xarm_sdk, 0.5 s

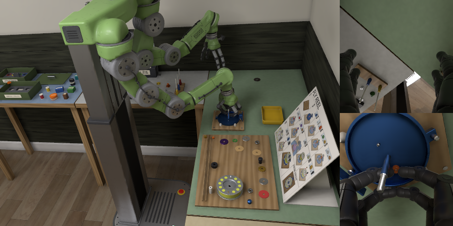R 449 204 25, 9 19 -98, -89 46 0, 5, tips 19 -10 131, 18 10 131, -18 6 130, -18 -6 130. L 333 485 179, 0 0 -100, 70 -71 0, 126, tips 18 74 147, 18 -74 147, -18 -74 147, -18 74 147. Base. Camera 538 -1178 1041, -24 78 -58, 97 21 -12
right.set_servo_cartesian([448.5, 204.4, 25.2, 179.8, 12.0, -117.2])
right.set_gripper_position(33)
right.move_thumb(18.5, -10.5, 130.9)
right.move_index(18.4, 10.4, 130.9)
right.move_middle(-18.4, 5.8, 129.7)
right.move_ring(-18.4, -6.2, 129.6)
left.set_servo_cartesian([333.0, 485.4, 178.9, 179.9, 0.1, 44.6])
left.set_gripper_position(850)
left.move_thumb(18.4, 74.0, 146.6)
left.move_index(18.4, -74.1, 146.5)
left.move_middle(-18.4, -74.1, 146.5)
left.move_ring(-18.4, 74.1, 146.5)
base.move(0.0, 0.0, 0.0)

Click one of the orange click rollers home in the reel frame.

right.set_servo_cartesian([448.2, 204.5, 21.2, 179.8, 11.9, -117.1])
right.set_gripper_position(0)
right.move_thumb(18.5, -9.9, 130.5)
right.move_index(18.4, 8.4, 130.1)
right.move_middle(-18.4, 5.0, 129.6)
right.move_ring(-18.4, -4.9, 128.9)
left.set_servo_cartesian([333.1, 485.4, 178.7, 179.9, 0.1, 44.6])
base.move(0.2, 0.1, 0.0)
